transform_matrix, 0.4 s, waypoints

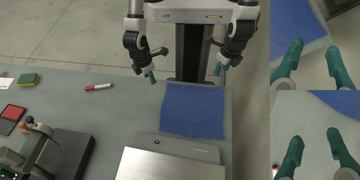R 445 -131 135, -3 16 -99, 71 70 9, 34. L 366 135 132, -2 -14 -99, -73 67 -8, 34. Camera 955 46 764, -55 -27 -79, -26 95 -15
right matrix: -0.703 0.710 -0.028 0.445 0.698 0.698 0.161 -0.131 0.134 0.094 -0.987 0.135; gripper: 0.034
left matrix: -0.678 -0.735 -0.017 0.366 -0.727 0.674 -0.135 0.135 0.111 -0.079 -0.991 0.132; gripper: 0.034

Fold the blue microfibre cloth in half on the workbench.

right matrix: -0.360 0.933 0.011 0.399 0.905 0.346 0.248 -0.078 0.227 0.099 -0.969 0.087; gripper: 0.030
left matrix: -0.308 -0.951 0.029 0.362 -0.934 0.296 -0.200 0.128 0.181 -0.089 -0.979 0.086; gripper: 0.030
